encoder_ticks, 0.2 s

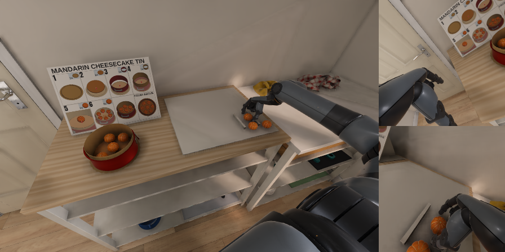R joints -10 81 7 86 97 -51 2, 510 -588 32, 3 29 -96, 99 -17 -2, 33, tips 17 12 123, 27 81 125, 6 44 74, -13 40 66. L joints 14 91 -10 119 71 -62 38, 562 381 153, 0 0 -100, -100 0 0, 66, tips 17 11 123, 28 -100 125, 6 -44 75, -13 -40 67. Torso joints 636. Base. Head -28 43. Camera 123 -39 516, 65 -34 -68, -47 -88 0
1937,2966,2130,3031,3153,1467,2070,33,17,12,123,27,81,125,6,44,74,-13,40,66,2212,3079,1933,3400,2854,1341,2480,66,17,11,123,28,-100,125,6,-44,75,-13,-40,67,636,0,0,2048,1729,2536

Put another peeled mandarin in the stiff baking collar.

1936,2966,2131,3031,3154,1467,2070,23,17,22,123,26,73,125,6,44,75,-13,40,66,2212,3079,1934,3400,2854,1341,2480,67,18,10,123,29,-103,124,6,-43,75,-13,-40,67,636,0,0,2048,1730,2537
